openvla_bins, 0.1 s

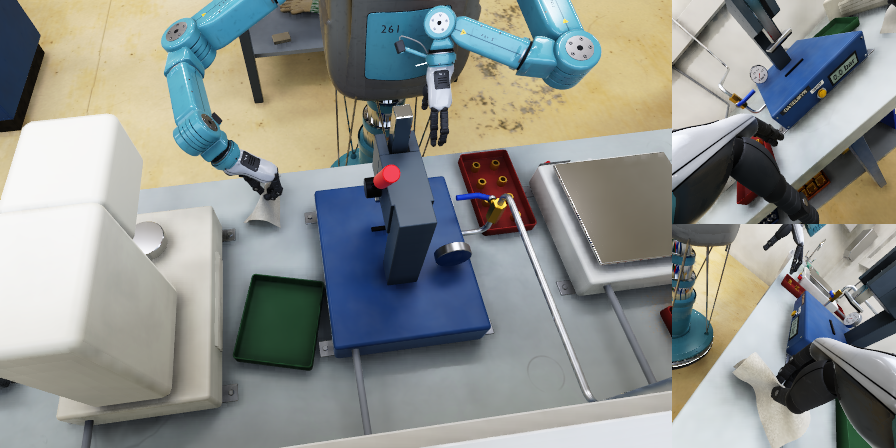R -165 -75 1020, -2 50 86, 99 13 -5, 0, tips 16 42 122, 21 56 124, 4 56 124. L 228 -243 1069, 2 51 86, -13 -85 51, 96, tips 15 12 123, 21 -106 124, 4 -106 125. Camera 1776, -2 -51 -86

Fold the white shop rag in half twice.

121 124 123 130 118 133 1 128 128 128 128 128 128 128 128 128 128 128 128 128 128 128 255 128 128 128 128 128 128 128 128 128
